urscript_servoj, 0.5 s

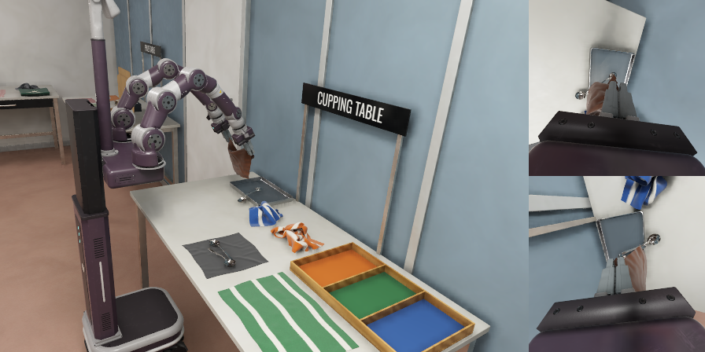R joints -10 24 25 86 -17 18 -64, 588 -117 285, 47 -1 -88, -88 1 -47, 6. L joints -10 27 20 88 -15 17 -68, 590 115 284, 47 -1 -88, 88 -1 47, 5. Torso joints 805. Base. Camera -396 -1715 885, 52 77 -36, 84 -54 6
servoj([-0.1747, 0.4240, 0.4339, 1.4977, -0.2995, 0.3136, -1.1219]) # right
rq_move(239) # right
servoj([-0.1710, 0.4693, 0.3540, 1.5429, -0.2607, 0.2958, -1.1798]) # left
rq_move(240) # left
set_torso([0.805])
set_base([0.000, 0.000, 0.0000])

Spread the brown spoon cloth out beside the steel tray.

servoj([-0.1752, 0.4232, 0.4347, 1.4979, -0.3015, 0.3133, -1.1200]) # right
rq_move(245) # right
servoj([-0.1711, 0.4685, 0.3544, 1.5437, -0.2614, 0.2954, -1.1793]) # left
rq_move(244) # left
